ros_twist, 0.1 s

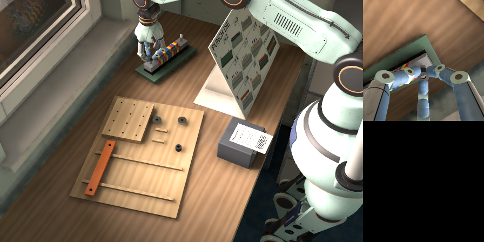R 658 -123 91, -1 0 -100, 97 22 -1, 14, tips 0 -14 146, 12 7 146, -15 8 146. Base. Camera 85 963 1149, 25 -61 -75, -92 -40 1

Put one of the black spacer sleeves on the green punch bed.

twist: {linear: {x: 0.000, y: 0.000, z: -0.026}, angular: {x: 0.00, y: 0.00, z: 0.00}}
gripper: {position: 0.000}
thumb: {thumb_x: 0.000, thumb_y: 0.000, thumb_z: 0.000}
index: {index_x: 0.000, index_y: 0.000, index_z: 0.000}
middle: {middle_x: 0.000, middle_y: 0.000, middle_z: 0.000}
cmd_vel: {linear: {x: 0.000, y: 0.000}, angular: {z: 0.00}}
